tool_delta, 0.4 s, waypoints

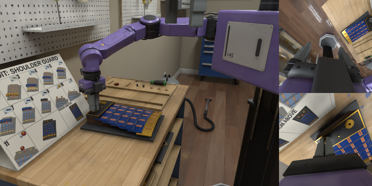R -183 385 829, -1 100 -1, 71 1 71, 8. L 95 28 522, 0 100 0, -36 0 93, 94. Base. Camera 462, 0 36 93, 100 -1 0

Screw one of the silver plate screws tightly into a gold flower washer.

R500500500500501571497 L500500500 B500500500
